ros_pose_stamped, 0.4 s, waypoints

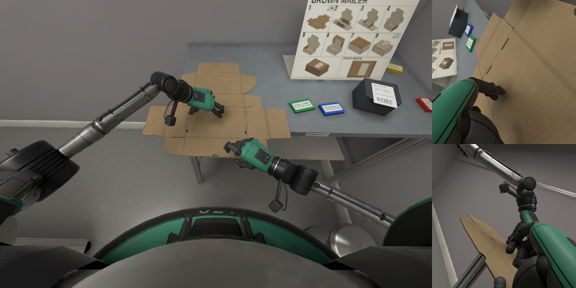R 327 -49 25, 38 56 -74, 41 61 67, 22, tips 17 21 107, 17 73 108, 6 43 74, -10 40 67, -21 39 60. L 514 42 22, 36 0 -93, 3 100 2, 96, tips 15 12 123, 24 -106 124, 6 -106 125, -10 -40 66, -22 -39 60. Base. Head 0 57. Camera 90 0 515, 50 0 -87, 0 -100 0
right_pose: {position: {x: 0.3271, y: -0.0490, z: 0.0250}, orientation: {x: 0.273, y: 0.891, z: 0.346, w: 0.107}}
right_gripper: {position: 0.0220}
right_thumb: {thumb_x: 0.0166, thumb_y: 0.0211, thumb_z: 0.1067}
right_index: {index_x: 0.0169, index_y: 0.0726, index_z: 0.1077}
right_middle: {middle_x: 0.0061, middle_y: 0.0435, middle_z: 0.0742}
right_ring: {ring_x: -0.0097, ring_y: 0.0403, ring_z: 0.0666}
right_little: {little_x: -0.0215, little_y: 0.0391, little_z: 0.0600}
left_pose: {position: {x: 0.5138, y: 0.0416, z: 0.0222}, orientation: {x: 0.019, y: 0.983, z: 0.006, w: 0.184}}
left_gripper: {position: 0.0960}
left_thumb: {thumb_x: 0.0150, thumb_y: 0.0122, thumb_z: 0.1230}
left_index: {index_x: 0.0240, index_y: -0.1056, index_z: 0.1244}
left_middle: {middle_x: 0.0062, middle_y: -0.1065, middle_z: 0.1254}
left_ring: {ring_x: -0.0102, ring_y: -0.0405, ring_z: 0.0663}
left_little: {little_x: -0.0217, little_y: -0.0390, little_z: 0.0597}
base: {forward: 0.0000, left: 0.0000, turn_left: 0.000}
head: {pan: 0.001, tilt: 0.999}

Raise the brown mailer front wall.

right_pose: {position: {x: 0.3271, y: -0.0490, z: 0.0251}, orientation: {x: 0.273, y: 0.891, z: 0.346, w: 0.107}}
right_gripper: {position: 0.0227}
right_thumb: {thumb_x: 0.0163, thumb_y: 0.0204, thumb_z: 0.1060}
right_index: {index_x: 0.0169, index_y: 0.0728, index_z: 0.1078}
right_middle: {middle_x: 0.0061, middle_y: 0.0435, middle_z: 0.0737}
right_ring: {ring_x: -0.0097, ring_y: 0.0403, ring_z: 0.0667}
right_little: {little_x: -0.0213, little_y: 0.0391, little_z: 0.0601}
left_pose: {position: {x: 0.5140, y: 0.0423, z: 0.0094}, orientation: {x: 0.019, y: 0.983, z: 0.006, w: 0.184}}
left_thumb: {thumb_x: 0.0150, thumb_y: 0.0126, thumb_z: 0.1226}
left_index: {index_x: 0.0240, index_y: -0.1049, index_z: 0.1245}
left_middle: {middle_x: 0.0061, middle_y: -0.1067, middle_z: 0.1253}
left_ring: {ring_x: -0.0103, ring_y: -0.0408, ring_z: 0.0664}
left_little: {little_x: -0.0216, little_y: -0.0392, little_z: 0.0595}
